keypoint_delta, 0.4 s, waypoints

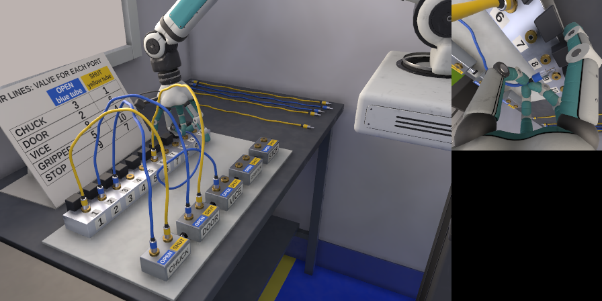R -117 492 1013, 21 97 -11, 47 0 88, 4, tips 0 -8 133, 89 -29 145, 6 9 133, -7 9 134, -89 -29 145. Base. Camera 1442, 0 47 88, 100 1 0

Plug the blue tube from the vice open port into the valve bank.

R497526505504498493502499484t500504497i505498498m498497498r504496497l494498498 B500500500
